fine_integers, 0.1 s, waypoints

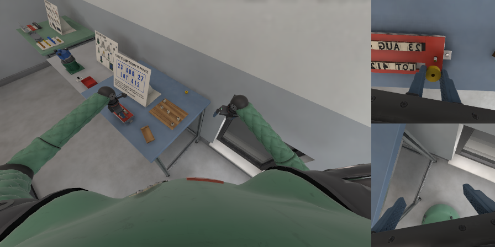R 583 -309 107, 28 8 -96, -18 -98 -13, 110. L 692 392 72, 0 0 -100, -83 -55 0, 26. Base. Camera 129 -6 799, 52 -5 -85, -10 -99 0
58338,-30917,10716,-29897,2960,-4110,11000,69184,39177,7170,-27648,14870,-21,2643,0,0,0

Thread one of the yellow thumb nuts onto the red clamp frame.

58330,-30996,10703,-29932,2846,-4081,11000,69799,38153,7074,-27649,14872,-30,1584,5,-3,-6
